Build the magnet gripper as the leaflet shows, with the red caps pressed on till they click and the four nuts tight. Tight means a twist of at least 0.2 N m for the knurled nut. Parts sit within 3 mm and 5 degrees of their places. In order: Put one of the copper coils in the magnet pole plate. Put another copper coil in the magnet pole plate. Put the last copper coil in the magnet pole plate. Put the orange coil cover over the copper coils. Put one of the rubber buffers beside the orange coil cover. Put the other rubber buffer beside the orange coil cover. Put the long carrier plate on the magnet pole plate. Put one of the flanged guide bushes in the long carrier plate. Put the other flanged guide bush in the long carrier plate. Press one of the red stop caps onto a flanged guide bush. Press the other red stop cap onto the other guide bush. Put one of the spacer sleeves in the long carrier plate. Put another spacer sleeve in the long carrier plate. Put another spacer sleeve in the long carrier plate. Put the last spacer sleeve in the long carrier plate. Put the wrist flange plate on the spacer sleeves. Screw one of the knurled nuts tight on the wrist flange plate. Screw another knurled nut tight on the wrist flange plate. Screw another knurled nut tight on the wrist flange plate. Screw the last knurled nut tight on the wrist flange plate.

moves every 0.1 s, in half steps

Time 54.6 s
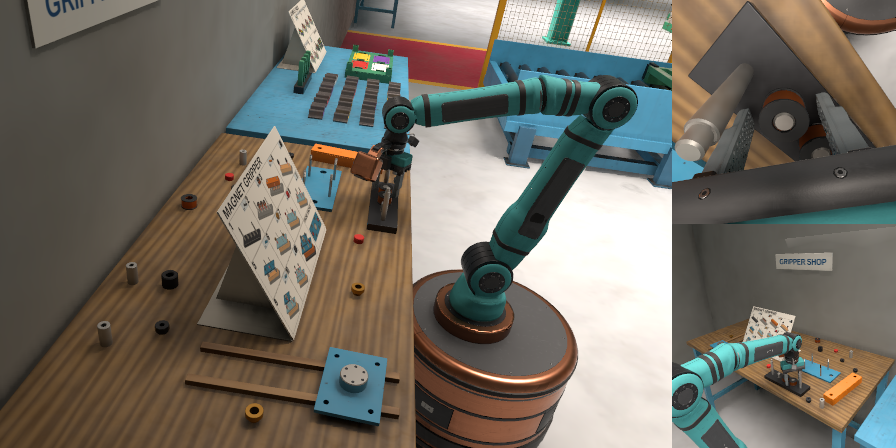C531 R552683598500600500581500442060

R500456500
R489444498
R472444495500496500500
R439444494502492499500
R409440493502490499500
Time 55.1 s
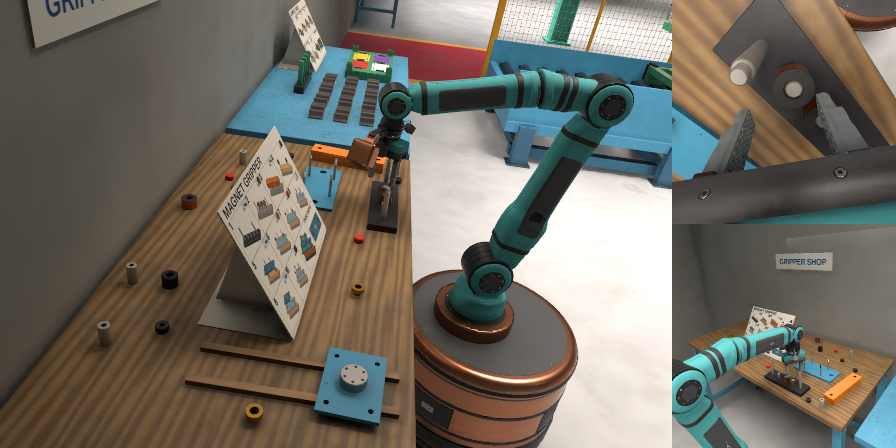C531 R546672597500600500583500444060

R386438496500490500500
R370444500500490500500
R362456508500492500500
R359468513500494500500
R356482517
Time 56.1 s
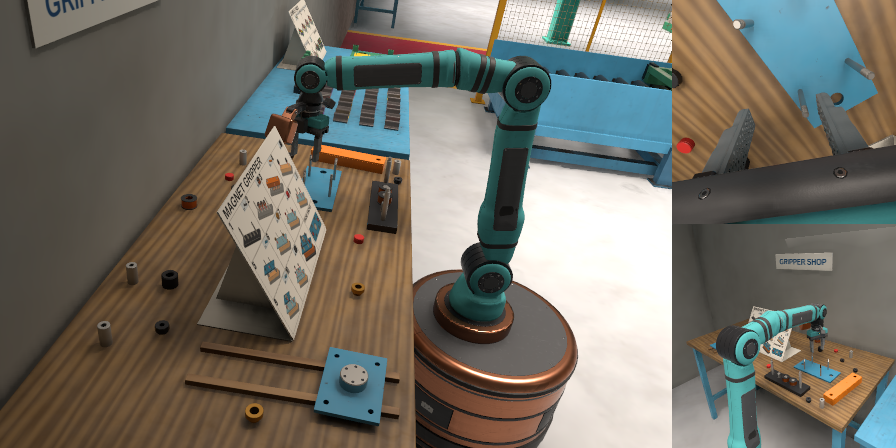C531 R489663599501600501588500453060

R360510464499480503500
R364508451498476501500
R368510437498474501500
R373510429500472500500
R375512422501472502500
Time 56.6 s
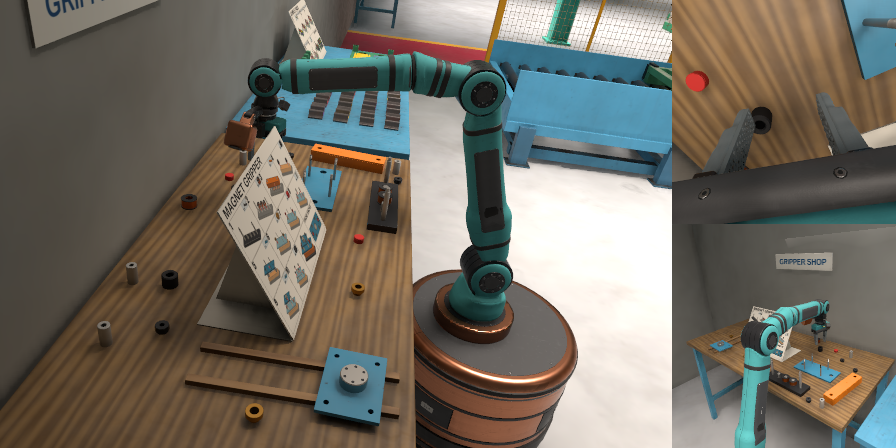C531 R461666588501600500595499469060

R379512419501472502500
R378514420501474502500
R377514418500474500500
R378516420498474500500
R382518420498476500500
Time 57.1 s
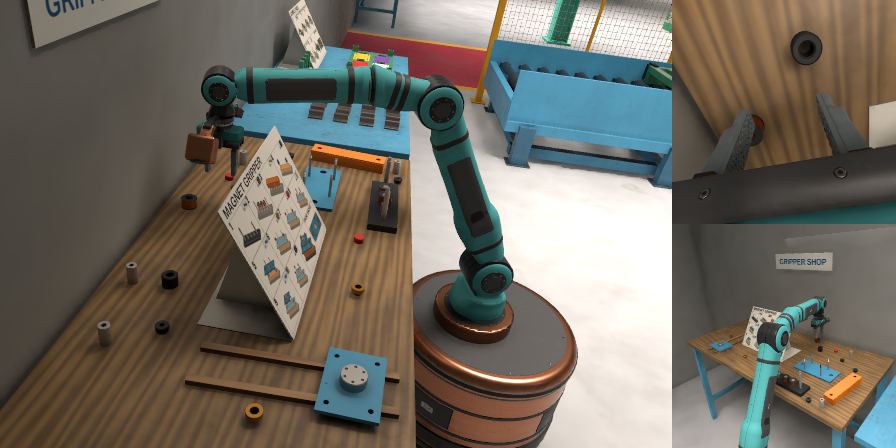C531 R435669572501600501599499488060

R392518427498480502500
R407518438500484502500
R436522457500488502500
R465528476
R486522491
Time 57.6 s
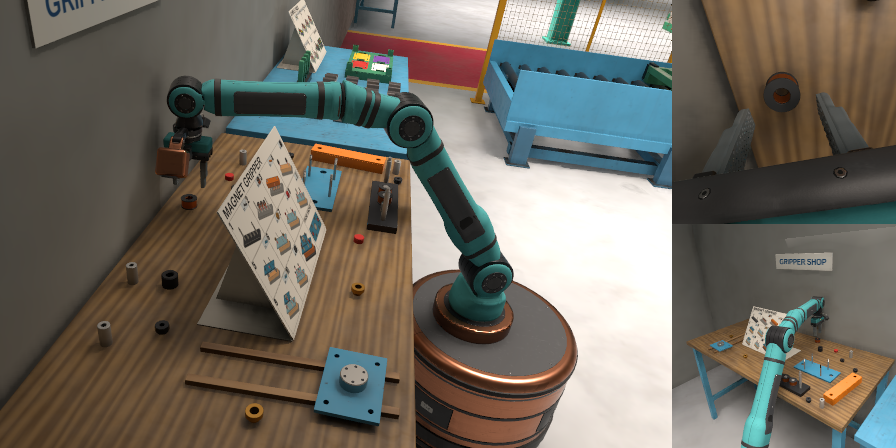C531 R420674561500600501600500497060

hold
hold
hold
R502498502
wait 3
R502496502
hold
hold
R502518502
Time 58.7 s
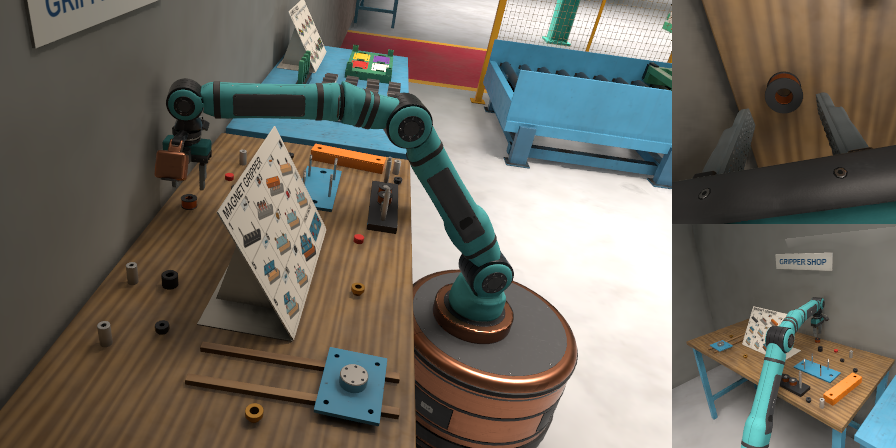C531 R419675561500600500600500497060

R500540502
R500556502
R500558502
R502546502
R504534502
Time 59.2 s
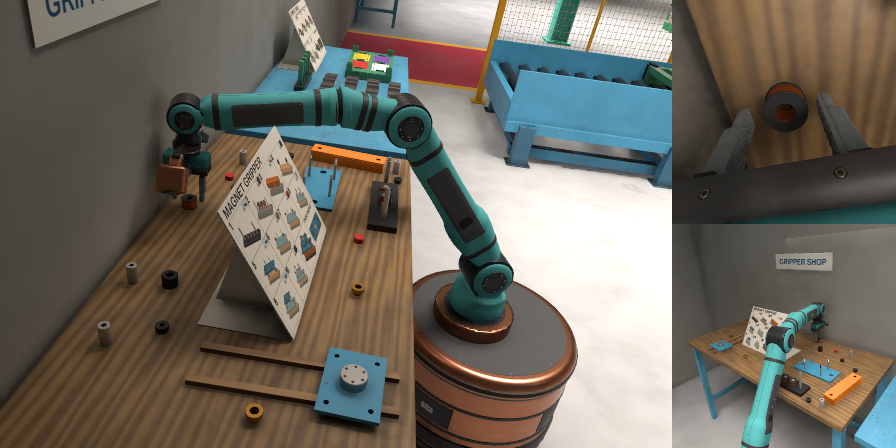C531 R419685561500600500600500497060

R502518502
R502508502
hold
hold
hold
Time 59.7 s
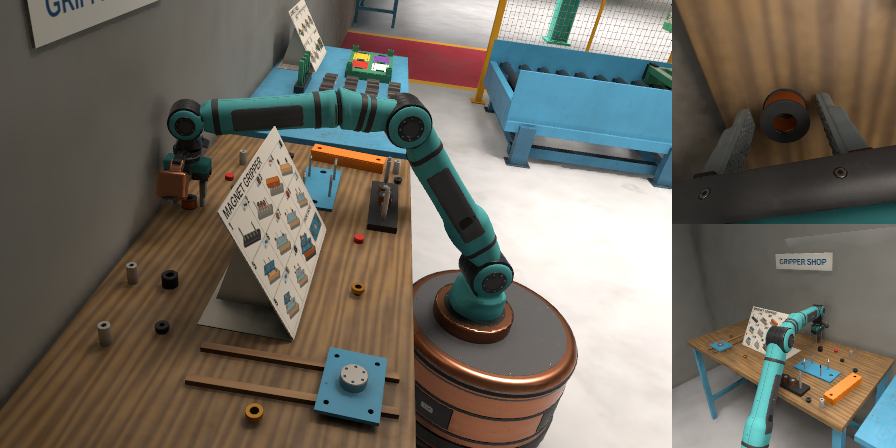C531 R419688562500600500600500497060

R502496500500500500460
R502496500500500500460
R502498500500500500460
R502498500500500500490
R502496502500500500490
R504484502500502500490
R510472504500504500500
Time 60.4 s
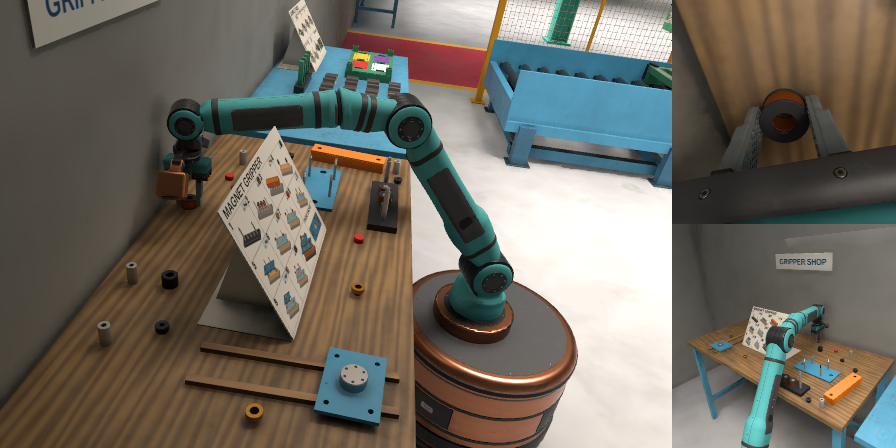C531 R419687562500600501600500497041

R528466505500514500500
R548470510500526500500
R569472515500538500500
R582472517500544500500
R589472517498548500500
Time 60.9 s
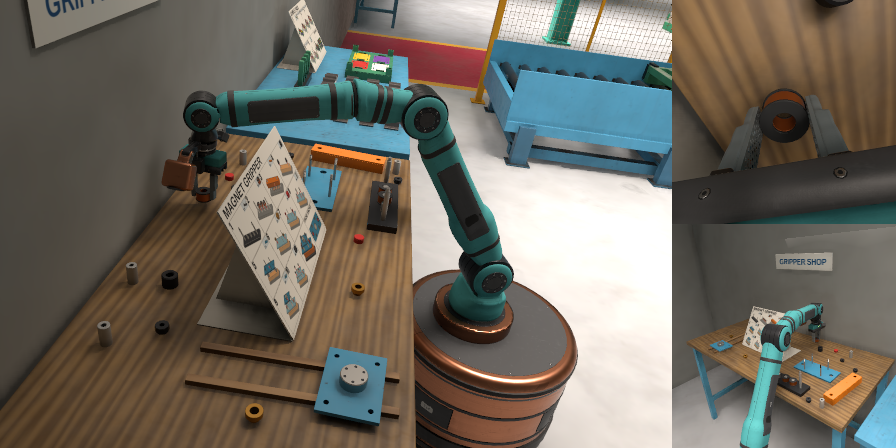C531 R430682564500600501597500476041

R592474517498550500500
R590474517500552500500
R592476517500552500500
R592476517500552500500
R591476516500552500500
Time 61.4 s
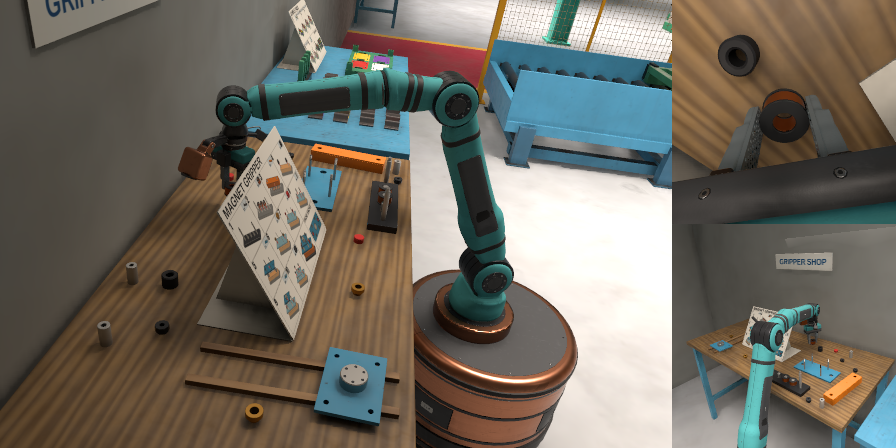C531 R449677567500600500582500442041

R591474515500552500500
R591476513500550500500
R591476512500550500500
R591476512500550500500
R590478510500552500500
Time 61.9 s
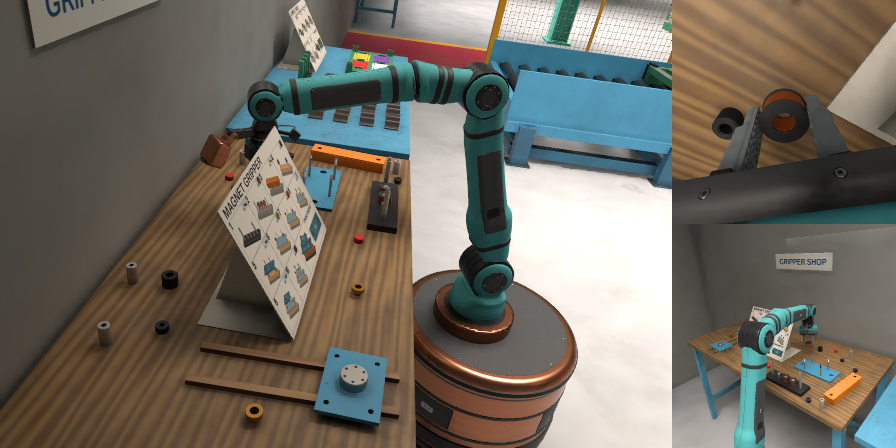C531 R467673570500600500555500417041

R590478508500552500500
R589478508500552500500
R590478508500550500500
R590480507500550500500
R591480505500550500500
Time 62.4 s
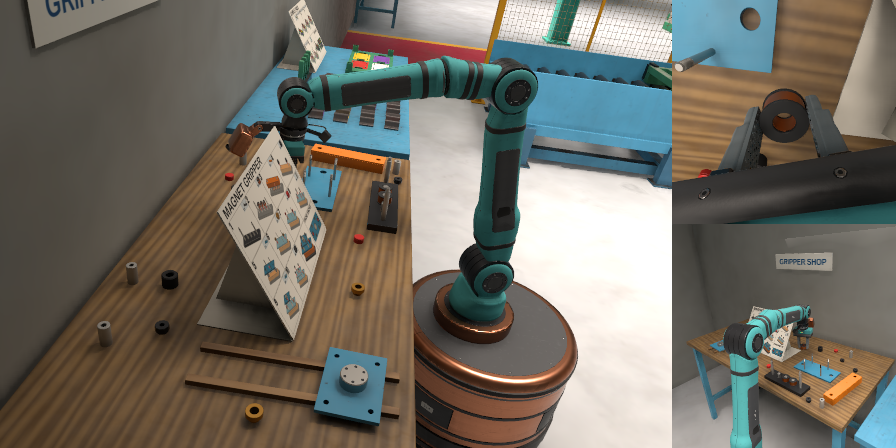C531 R485670571500600500521500402041

R592480505500550500500
R591478504500552498500
R592478504500552498500
R592478503500552500500
R594478502500550500500
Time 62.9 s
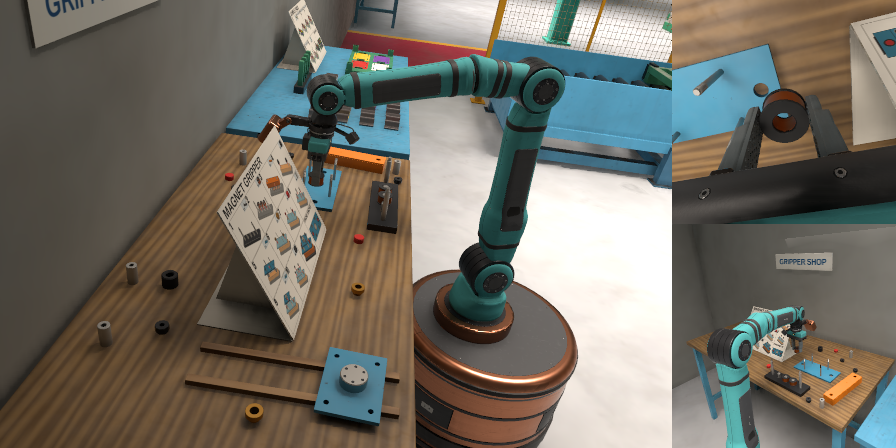C531 R503666572500600500485500401041

R593476503500550500500
R592476502500550500500
R592476502500552500500
R592474502500552500500
R594474500502550499500
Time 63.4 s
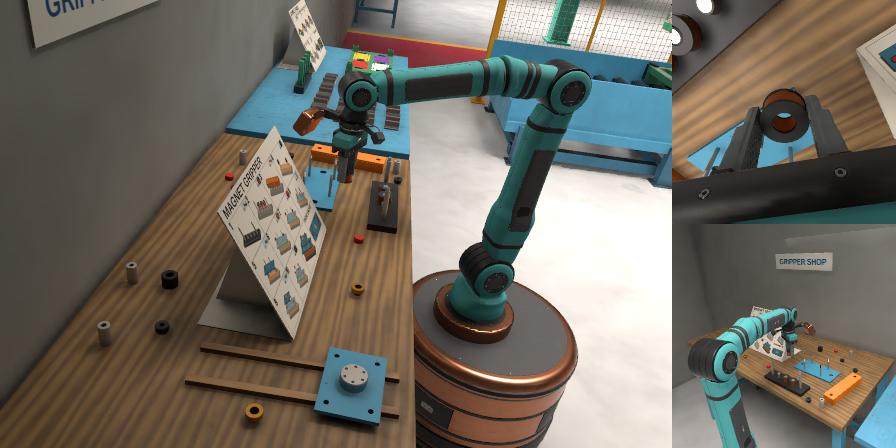C531 R522661572499600500450500413041

R594474502501550497500
R593474501501550497500
R593474501500552500500
R592474500500550500500
R585476500500546500500
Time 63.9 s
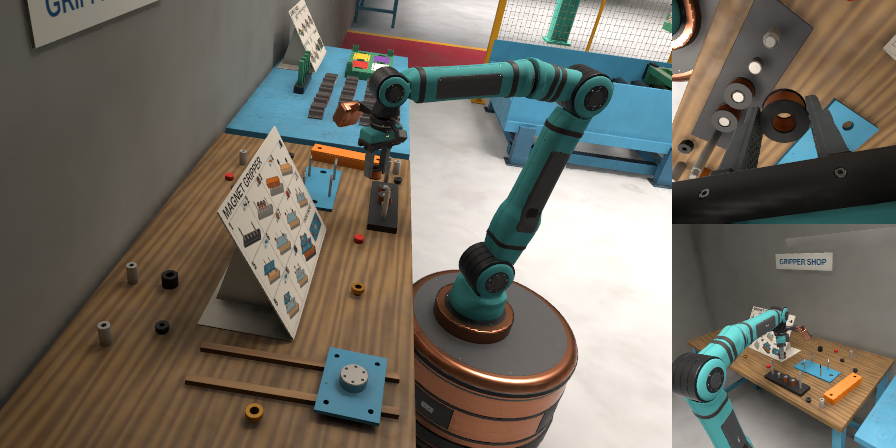C531 R541657572500600500422500437041

R574482500500540500500
R550498500500528500500
R531512501500516500500
R513516501
R506510501
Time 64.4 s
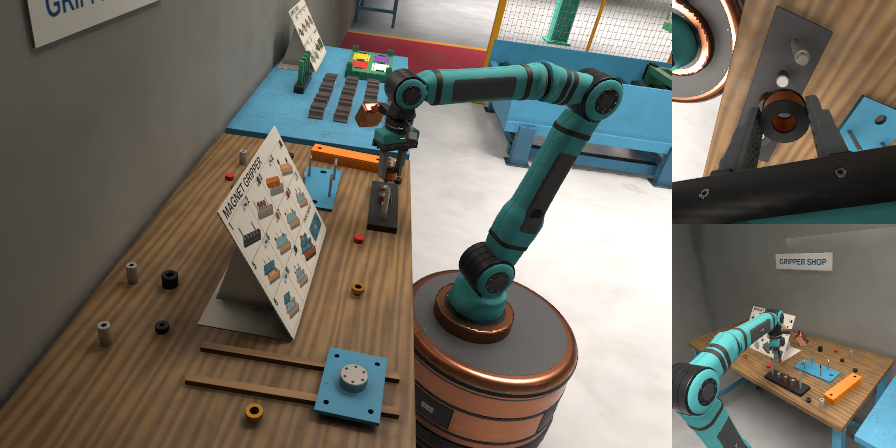C531 R549658572500600500413500450041

hold
hold
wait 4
R501498498
hold
hold
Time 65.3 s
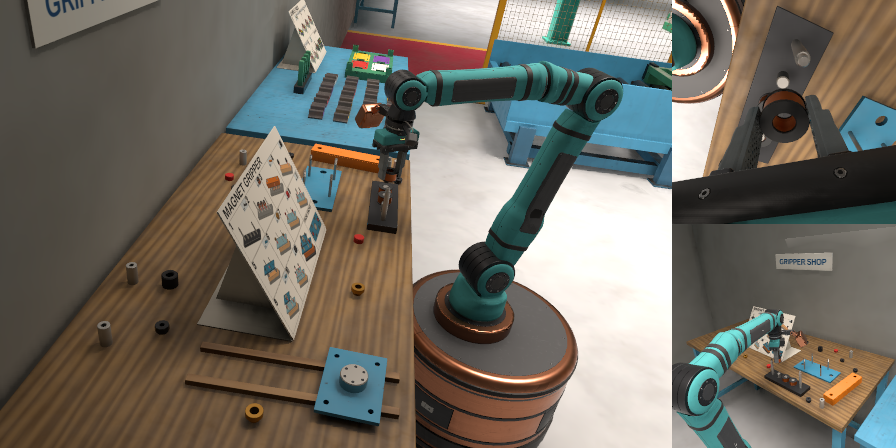C531 R549658572500600500413500450041

hold
hold
R503520502
R503544502
R505568503
R503576502
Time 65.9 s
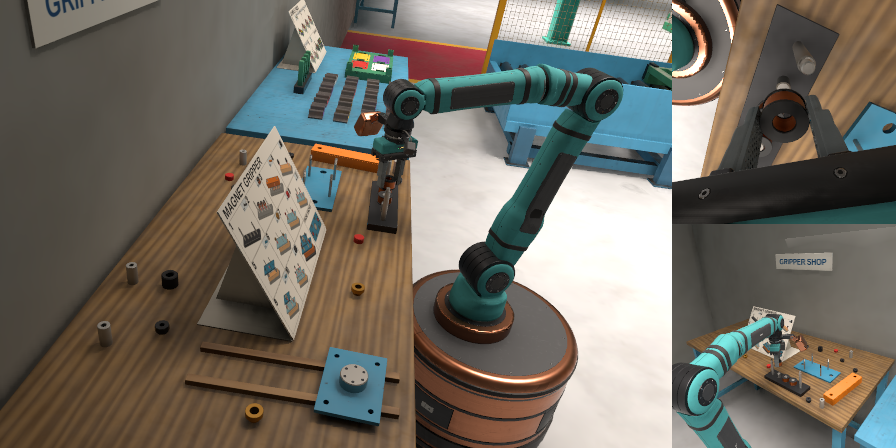C531 R549666572500600500413500450041

R503572502
R503562502500500500500
R502550501
R504542500
R502540501
